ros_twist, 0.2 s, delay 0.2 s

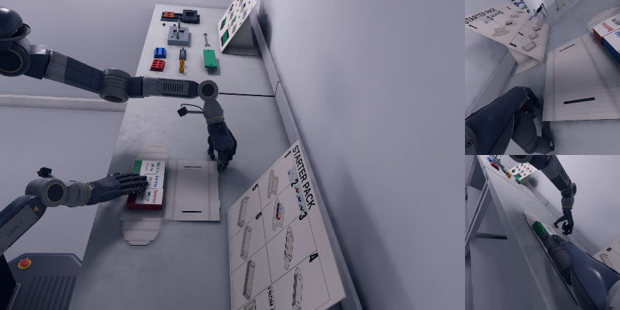R 371 -29 832, 23 20 -95, 71 64 31, 30, tips 55 104 74, 27 143 97, 4 154 101, -18 144 98, -40 123 85. L 669 139 850, 2 -5 -100, -42 91 -5, 25, tips 17 -19 107, 16 -75 108, 6 -44 74, -10 -40 67, -22 -39 60. Base. Camera 571 -805 1634, 12 78 -61, 99 -7 10

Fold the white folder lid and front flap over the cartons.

right_twist: {linear: {x: 0.000, y: 0.000, z: 0.000}, angular: {x: 0.00, y: 0.00, z: 0.00}}
right_gripper: {position: 0.015}
right_thumb: {thumb_x: 0.000, thumb_y: 0.000, thumb_z: 0.000}
right_index: {index_x: 0.000, index_y: 0.000, index_z: 0.000}
right_middle: {middle_x: 0.000, middle_y: -0.006, middle_z: 0.005}
right_ring: {ring_x: 0.001, ring_y: 0.006, ring_z: -0.003}
right_little: {little_x: 0.000, little_y: 0.000, little_z: 0.000}
left_twist: {linear: {x: -0.001, y: -0.029, z: -0.002}, angular: {x: 0.00, y: 0.00, z: 0.00}}
left_gripper: {position: 0.025}
left_thumb: {thumb_x: 0.000, thumb_y: 0.000, thumb_z: 0.000}
left_index: {index_x: 0.000, index_y: 0.000, index_z: 0.000}
left_middle: {middle_x: 0.000, middle_y: 0.000, middle_z: 0.000}
left_ring: {ring_x: 0.000, ring_y: 0.000, ring_z: 0.000}
left_little: {little_x: 0.000, little_y: 0.000, little_z: 0.000}
cmd_vel: {linear: {x: 0.000, y: 0.000}, angular: {z: 0.00}}
